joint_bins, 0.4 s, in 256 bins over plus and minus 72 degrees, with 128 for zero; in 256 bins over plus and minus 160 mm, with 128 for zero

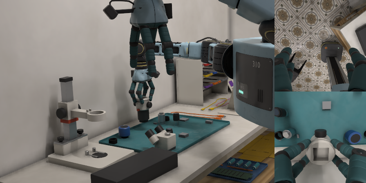R joints 97 112 -92 81 87 -94 -66, 243 -683 141, 0 0 -100, 82 58 0, 37, tips 19 -26 130, 19 28 131, -19 30 131, -19 -28 131. L joints 132 34 -103 66 -62 115 -56, 495 236 430, 0 0 -100, 0 -100 0, 112, tips 19 66 131, 19 -66 131, -19 -66 131, -19 66 131. Torso joints 625. Base. Camera 773 1108 567, -27 -94 -20, -96 28 -5

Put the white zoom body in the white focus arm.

127 123 134 148 131 121 126 52 128 128 128 128 128 128 128 128 128 128 128 128 128 128 128 128 128 128 128 255 128 128 128 128 128 128 128 128 128 128 128 128 128 128 128 128
